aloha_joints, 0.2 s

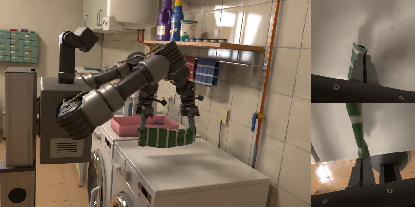R joints 126 1 -102 111 -54 23 27, 404 60 1004, 3 21 -98, 1 -98 -21, 2. L joints 117 0 -118 66 -69 21 -22, 671 69 994, 29 1 -96, 2 -100 0, 3. Torso joints 637. Base. Camera -50 -1242 1375, 36 92 -18, 93 -35 8
[2.047, -0.004, -2.062, 1.147, -1.196, 0.361, -0.376, 0.03, 2.203, 0.018, -1.782, 1.929, -0.944, 0.403, 0.467, 0.02, 0.637, 0.000, 0.000, 0.000]

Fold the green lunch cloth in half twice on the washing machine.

[2.035, -0.067, -2.060, 1.091, -1.197, 0.368, -0.361, 0.00, 2.225, 0.052, -1.813, 1.977, -0.944, 0.416, 0.460, 0.00, 0.638, 0.000, 0.000, 0.000]
